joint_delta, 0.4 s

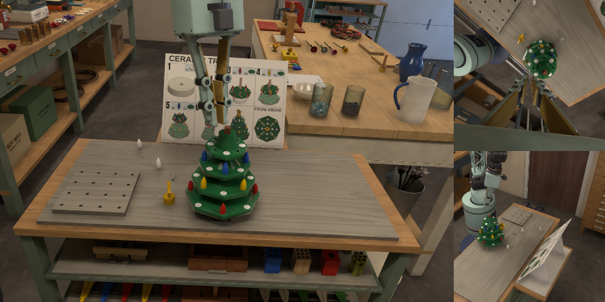R joints 39 6 111 -14 68 -70, 393 -387 291, -19 -13 -97, 60 -80 -1, 13. Torso joints 5. Camera -282 -390 613, 85 -3 -52, 0 -100 6

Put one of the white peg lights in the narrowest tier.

R520536496456443425496
